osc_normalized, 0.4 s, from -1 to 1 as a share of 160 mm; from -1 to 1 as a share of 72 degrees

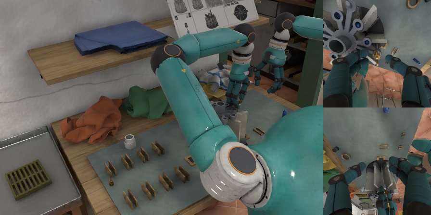R 428 -252 193, 0 26 -97, -100 0 0, 53, tips 0 -36 145, 12 35 146, -12 35 146. L 407 -98 197, 0 0 -100, 33 -94 0, 38, tips 0 28 145, 12 -27 147, -12 -27 147. Base. Camera -257 574 753, 74 -41 -53, -51 -86 -6

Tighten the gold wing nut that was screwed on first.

[0.000, 0.000, 0.000, 0.000, 0.000, 0.000, 0.15, 0.000, 0.000, 0.000, 0.000, 0.000, 0.000, 0.000, 0.000, 0.000, 0.001, -0.002, -0.001, 0.000, 0.000, 0.000, 0.65, 0.000, -0.029, 0.000, 0.000, 0.027, 0.000, 0.000, 0.027, 0.000, 0.000, 0.000, 0.000]
